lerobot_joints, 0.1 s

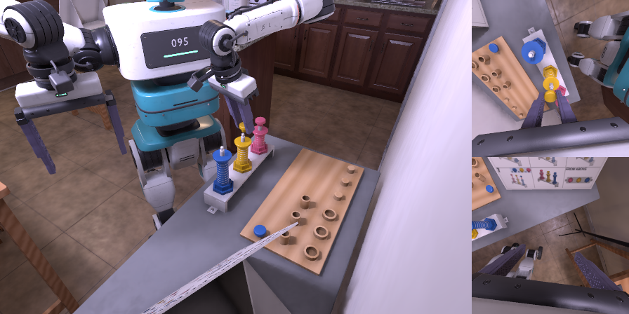R joints -27 127 40 111 -57 85 -139, 393 -299 247, 0 0 -100, 0 -100 0, 128. L joints 114 15 -100 102 114 -101 8, 368 88 196, -7 31 -95, -97 -25 -1, 30. Torso joints 380. Base. Camera 960 -245 626, -69 36 -62, 46 89 0
{"right_j1.pos": -27.2, "right_j2.pos": 127.1, "right_j3.pos": 39.9, "right_j4.pos": 110.9, "right_j5.pos": -57.3, "right_j6.pos": 84.6, "right_j7.pos": -139.5, "right_grip.pos": 100, "left_j1.pos": 113.6, "left_j2.pos": 15.2, "left_j3.pos": -99.9, "left_j4.pos": 101.6, "left_j5.pos": 113.5, "left_j6.pos": -100.7, "left_j7.pos": 7.6, "left_grip.pos": 24, "t1.pos": 380.4, "forward.pos": 0.0, "left.pos": 0.0, "turn_left.pos": 0.0}

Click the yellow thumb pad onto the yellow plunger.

{"right_j1.pos": -27.1, "right_j2.pos": 127.1, "right_j3.pos": 40.0, "right_j4.pos": 110.8, "right_j5.pos": -57.2, "right_j6.pos": 84.7, "right_j7.pos": -139.5, "right_grip.pos": 100, "left_j1.pos": 113.7, "left_j2.pos": 14.8, "left_j3.pos": -99.7, "left_j4.pos": 101.7, "left_j5.pos": 114.2, "left_j6.pos": -100.4, "left_j7.pos": 8.2, "left_grip.pos": 0, "t1.pos": 379.3, "forward.pos": -0.1, "left.pos": 0.0, "turn_left.pos": 0.0}
